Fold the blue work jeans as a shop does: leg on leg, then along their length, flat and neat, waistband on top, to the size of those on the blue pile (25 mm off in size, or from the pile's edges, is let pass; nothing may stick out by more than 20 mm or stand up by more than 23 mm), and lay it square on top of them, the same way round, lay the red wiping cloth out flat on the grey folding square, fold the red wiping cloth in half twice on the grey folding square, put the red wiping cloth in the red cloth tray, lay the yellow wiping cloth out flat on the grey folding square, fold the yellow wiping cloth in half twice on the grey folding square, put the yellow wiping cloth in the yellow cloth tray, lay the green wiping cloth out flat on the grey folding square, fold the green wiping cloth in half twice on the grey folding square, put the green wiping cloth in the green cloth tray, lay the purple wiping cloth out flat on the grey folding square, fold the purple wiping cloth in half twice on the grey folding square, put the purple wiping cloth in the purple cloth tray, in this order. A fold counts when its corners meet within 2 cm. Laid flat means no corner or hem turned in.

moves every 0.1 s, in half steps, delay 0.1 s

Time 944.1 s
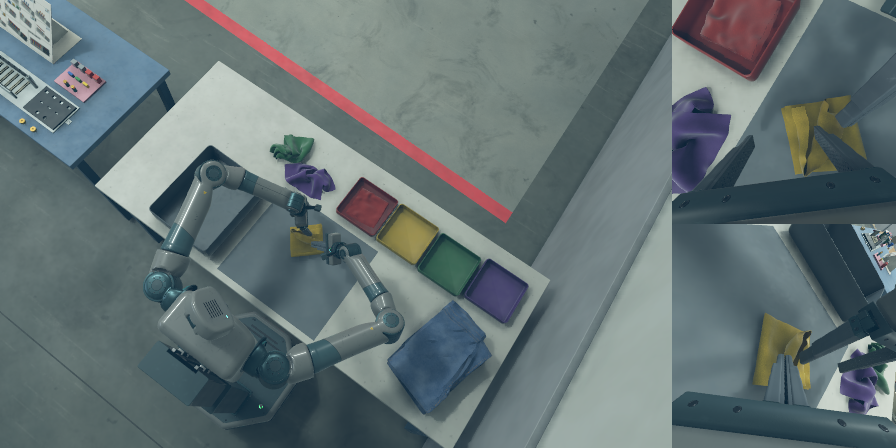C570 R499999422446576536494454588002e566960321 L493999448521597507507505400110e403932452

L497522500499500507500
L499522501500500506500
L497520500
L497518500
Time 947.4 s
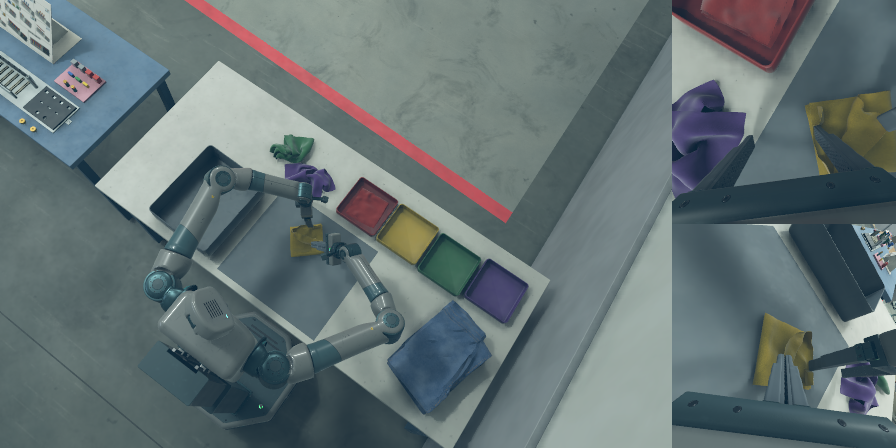C570 R499999422446576536494454588002e566960321 L494999460509599506506505400110e410939450

L499506516499500507500
L498504514500500506500
L498502509
L497500503500500503500
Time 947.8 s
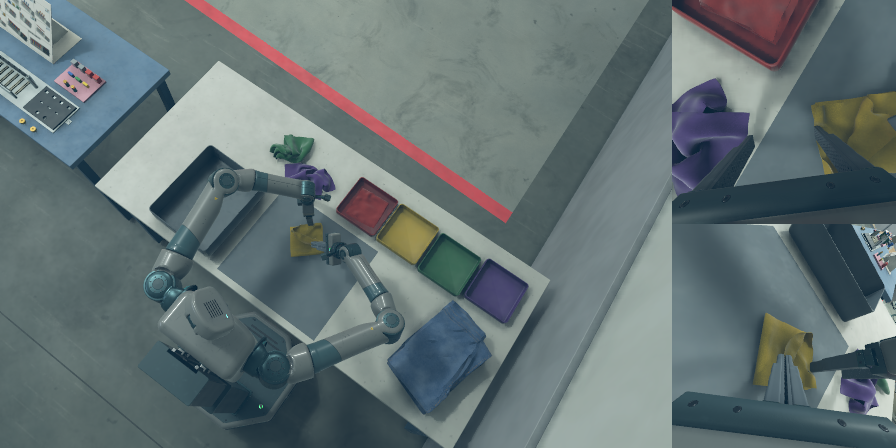C570 R499999422446576536494454588002e566960321 L494999462505600506506505400110e413941448

hold
hold
hold
R500496503499502499500 L497494500
R500494506496504496500 L499492501
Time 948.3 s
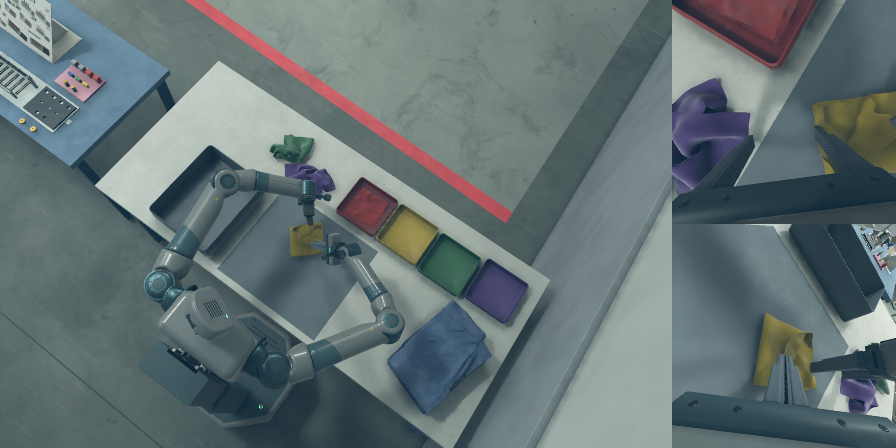C570 R499999422446576536494453588002e566960321 L494999463504600505506505400110e414941448

R503490511490508493500e491472530 L499486504500500497500
R503486514485510489500 L496484507
R505486518481512488500 L493480510
R504484520480514487500 L492476509500500497503
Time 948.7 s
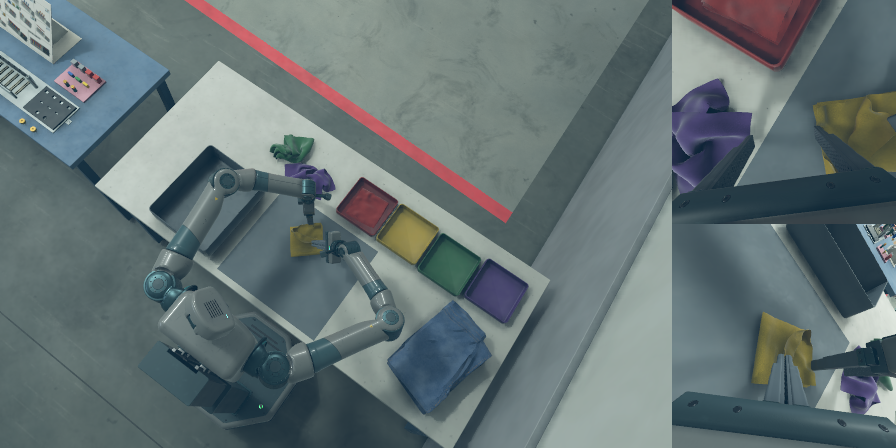C570 R499999423449578535496457590002e565957324 L494999463505600505506505400110e413940448

R504488520478514485500 L483472504501500496500
R502488518481514485500 L471468496501500496492
R504490520479516484500 L457462485501500496500
R504490520479516484500 L447458478501500496497e444460517
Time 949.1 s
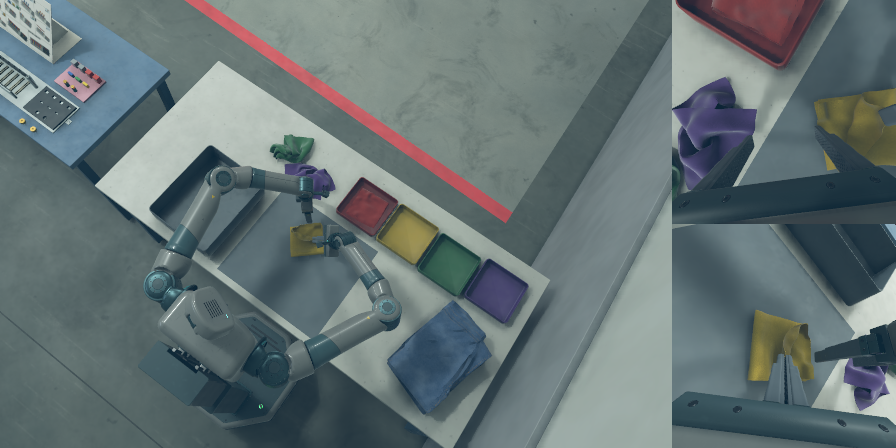C570 R500999427457585529500468595002e562950332 L492999464507600506506505400104e409938450

R504490522477518484500 L438460470
R504494522477518484500e458464567 L436466463500500497500
R504494522474518484500 L441476457
R504496525474520484500 L453484454499500499495
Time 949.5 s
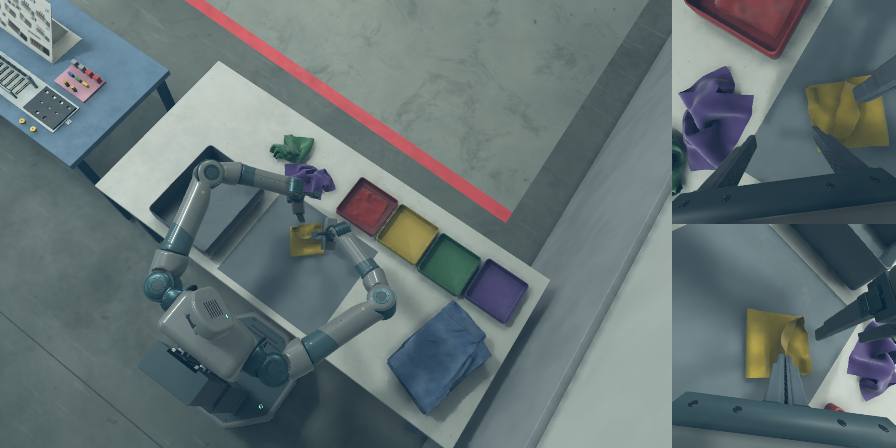C570 R501999430466591522507479598002e557944341 L484999461509599507507506400101e400931452

R507502525472522486500 L459494449
R505506527471522487500 L465498446499500501497
R507508528470524489500 L468502443
R507508528470524489500 L473504443500500503497e499492499
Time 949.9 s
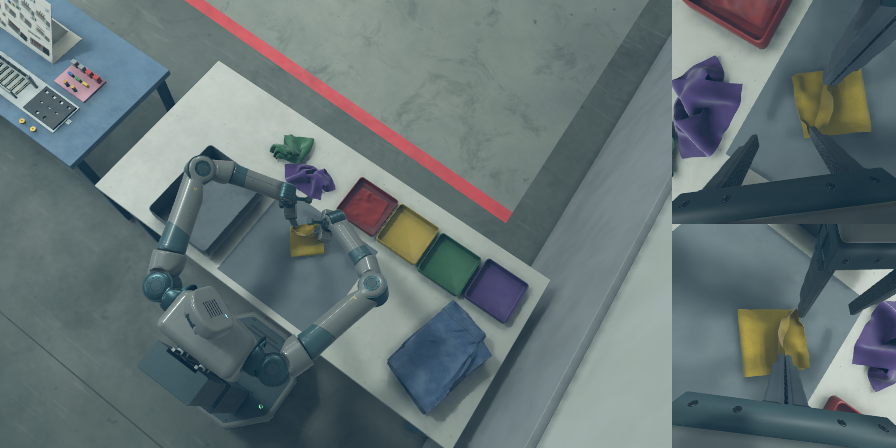C570 R502999434475596511516493598002e550940351 L477999454510599506507506400093e393927454

R507512528470524489500 L479506451
R505514527470524489500 L486506462
R505518527470524489500 L492506476499500501500
R504522525471526490500 L495508487
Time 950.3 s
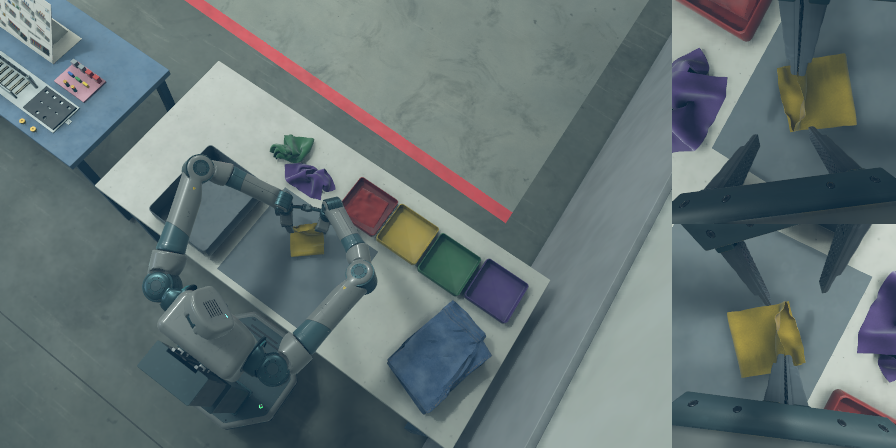C570 R503999439480598498529508595002e539941362 L473999446509599507507506400090e393926454

R503526524470526491500 L497510494
R504526522473524491500 L500510497
R501522517477520493500 L500510497
R501516511483516495500 L500508497
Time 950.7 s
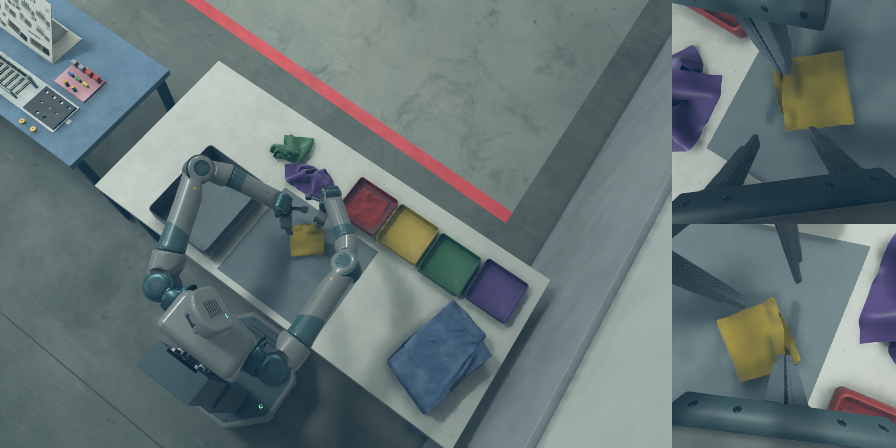C570 R504999443483597484542522588002e525947372 L473999445508599506507505400090e393927454

R499510504490510496500
R500504500
hold
hold
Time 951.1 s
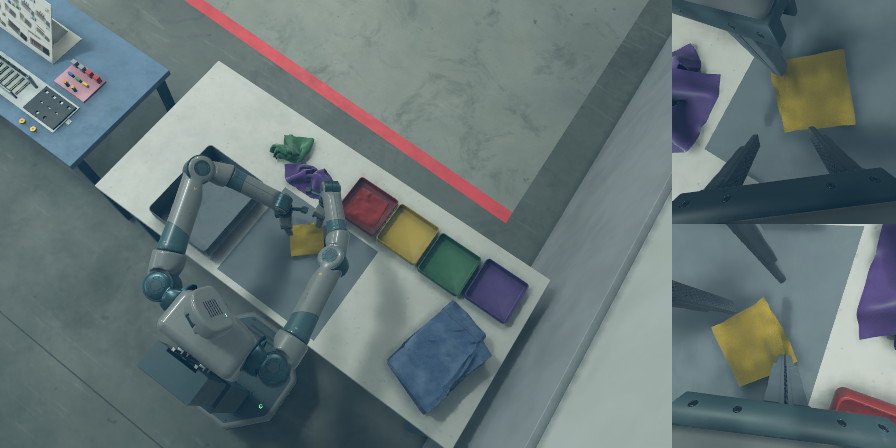C570 R504999445484596477549528583002e516952377 L473999445508599506507505400090e393927454

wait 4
R500496494 L501498496
hold
hold
R500498494
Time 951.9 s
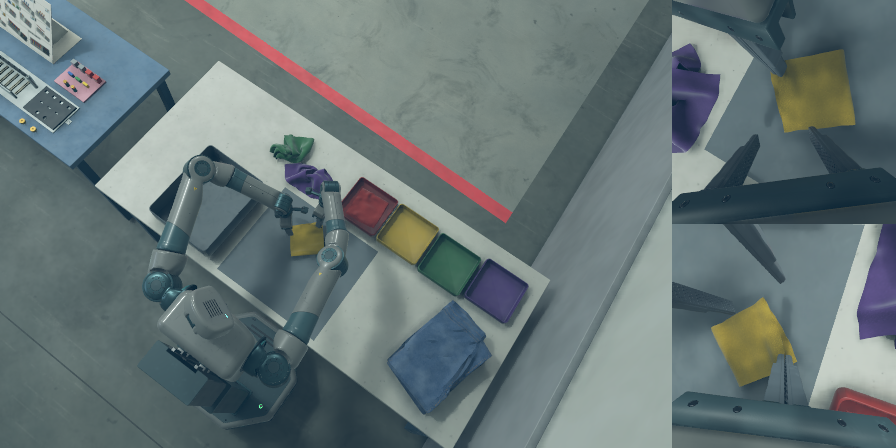C570 R504999445484596477549527583002e516952377 L473999445508599506507505400090e393927454

hold
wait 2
L500496497500500500503
L500494497500500500496
R498500496 L498492496
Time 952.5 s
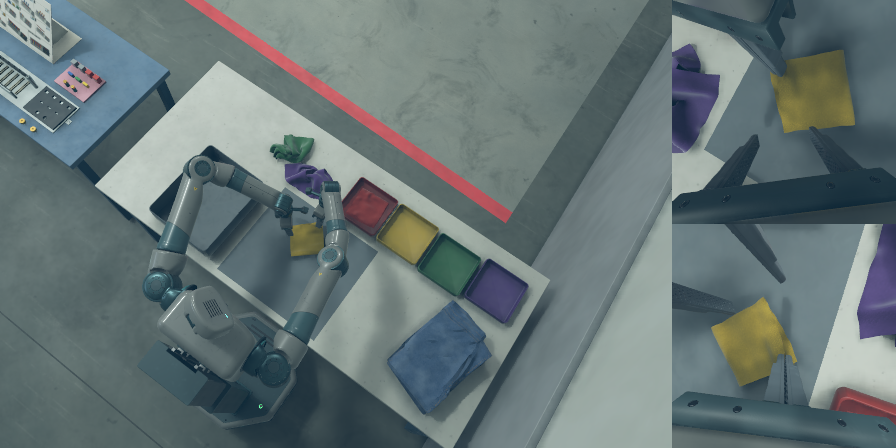C570 R504999445484596477549527583002e516952377 L473999445508599506507505400089e393927454

L497492494
R498502496 L494488492
R498502496 L491486489500500500496
R500502497 L490484488
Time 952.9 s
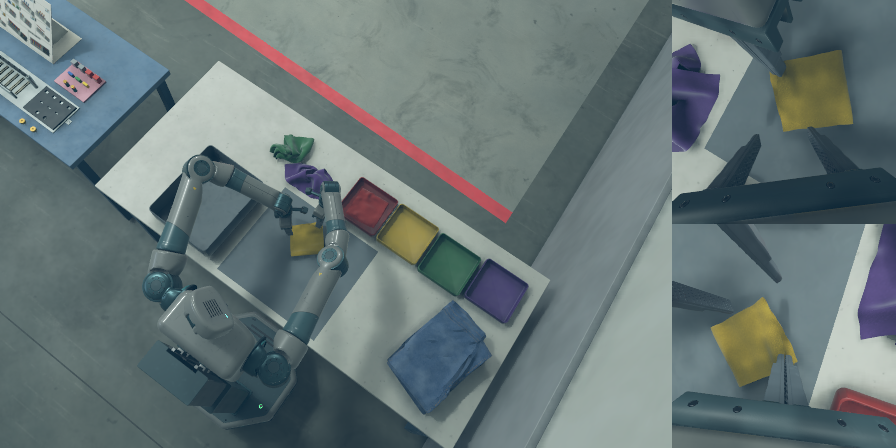C570 R504999445484596477549528583002e516953377 L472999444508600506507505400082e393927454

R500502497499502501500 L489482485
R500502497 L489482485
R500502497497502500500 L490480488500500500496
R501502499 L490480488e497484497
